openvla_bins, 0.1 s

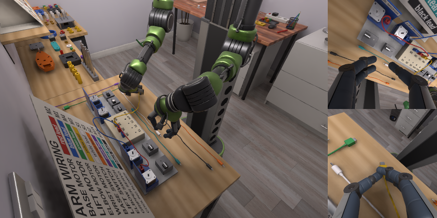R -143 -96 1041, 29 13 95, 96 -9 -28, 0, tips 0 -8 143, 12 -4 142, -12 13 147. L -6 74 676, -17 64 75, -89 -43 16, 26, tips 0 22 145, 12 -21 147, -12 -21 147. Base. Camera 1502, 2 -72 -70

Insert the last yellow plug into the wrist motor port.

128 128 128 128 128 128 0 128 128 128 128 128 128 128 128 128 128 128 128 128 128 128 53 128 128 128 128 128 128 128 128 128 128 128 128
